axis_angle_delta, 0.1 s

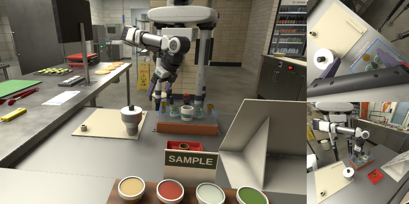R 693 59 167, -15 -41 -90, -94 34 0, 110. Base. Camera 1449 338 418, -87 -35 -36, -38 93 1

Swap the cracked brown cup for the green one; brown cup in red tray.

position: 1.3 -2.0 -0.3; rotation: -0.17 0.03 0.98 25.4
